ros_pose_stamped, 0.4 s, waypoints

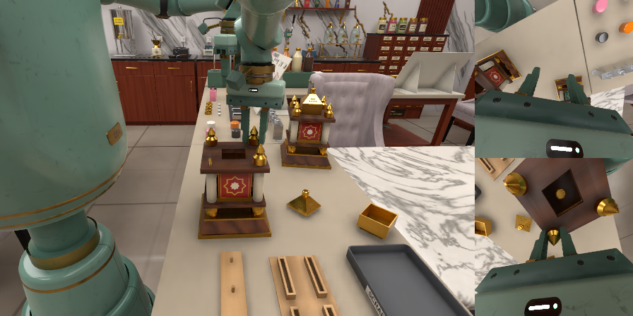R 400 90 173, 0 -1 -100, -94 34 0, 25. L 365 332 250, 0 0 -100, 57 82 0, 54. Base. Camera 325 -437 386, 7 89 -44, 100 -7 2
right_pose: {position: {x: 0.4002, y: 0.0898, z: 0.1730}, orientation: {x: 0.576, y: -0.817, z: 0.003, w: 0.001}}
right_gripper: {position: 0.0249}
left_pose: {position: {x: 0.3646, y: 0.3324, z: 0.2502}, orientation: {x: 0.301, y: 0.954, z: -0.002, w: 0.000}}
left_gripper: {position: 0.0536}
base: {forward: 0.0000, left: 0.0000, turn_left: 0.000}

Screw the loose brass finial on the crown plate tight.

right_pose: {position: {x: 0.4000, y: 0.0896, z: 0.1736}, orientation: {x: 0.574, y: -0.819, z: 0.003, w: 0.001}}
right_gripper: {position: 0.0389}
left_pose: {position: {x: 0.3644, y: 0.3321, z: 0.2503}, orientation: {x: 0.301, y: 0.954, z: -0.001, w: 0.000}}
base: {forward: 0.0000, left: 0.0002, turn_left: 0.000}
